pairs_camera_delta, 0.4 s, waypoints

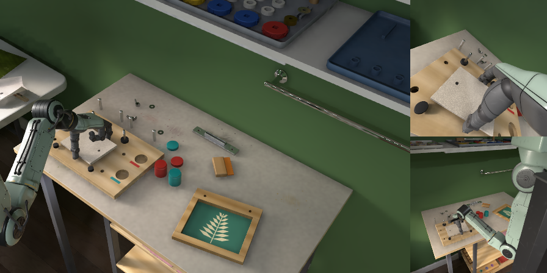R -388 26 1548, 0 74 67, 64 -52 57, 112, tips 19 -9 148, 31 122 150, 8 121 150, -13 50 70. Base. Camera 1148, 5 -72 -69

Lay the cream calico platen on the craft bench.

position x=+1 y=-2 z=-3 rotation rx=+0.1 ry=-0.1 rz=+0.0 grip=-14 thumb thumb_x=+0 thumb_y=+23 thumb_z=+4 index index_x=-1 index_y=-12 index_z=+3 middle middle_x=+0 middle_y=-11 middle_z=+0 ring ring_x=+0 ring_y=+1 ring_z=-2 | base forward=+0 left=+0 turn_left=+0.0
